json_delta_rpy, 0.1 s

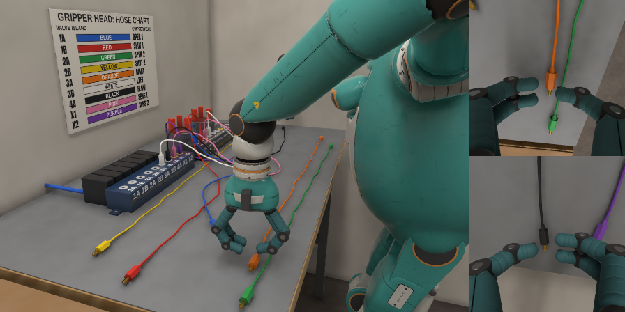R 446 -503 42, 2 0 -100, 96 29 2, 20, tips 0 -19 129, 12 18 131, -12 18 130. L 269 448 31, 2 -3 -100, -100 -8 -1, 20, tips 0 19 130, 12 -18 131, -12 -18 131. Base. Camera 97 968 391, 34 -88 -32, -93 -36 -1

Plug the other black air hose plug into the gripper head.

{}
